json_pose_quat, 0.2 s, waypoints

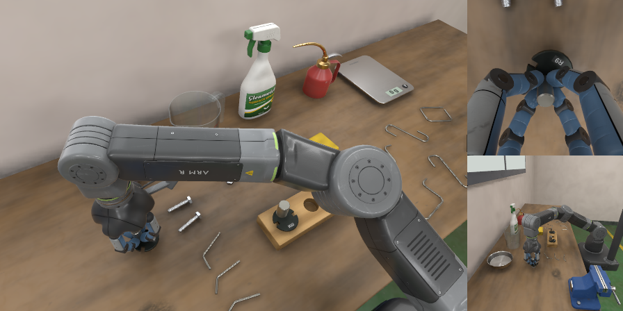R 500 357 48, -3 -2 -100, -71 71 1, 11, tips 0 -13 146, 13 0 147, 0 13 147, -14 0 146. Camera 202 355 620, 51 -37 -78, -53 -85 5
{"arm": {"position": [0.500, 0.357, 0.048], "rotation": [0.019, 0.382, -0.924, 0.005], "gripper": 0.011, "thumb": [0.000, -0.013, 0.146], "index": [0.013, 0.000, 0.147], "middle": [0.000, 0.013, 0.147], "ring": [-0.014, 0.000, 0.146]}}

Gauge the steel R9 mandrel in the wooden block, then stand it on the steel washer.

{"arm": {"position": [0.500, 0.358, 0.045], "rotation": [0.013, 0.382, -0.924, 0.002], "gripper": 0.000, "thumb": [0.002, 0.011, 0.130], "index": [-0.024, 0.002, 0.118], "middle": [0.000, -0.023, 0.121], "ring": [0.019, 0.000, 0.122]}}
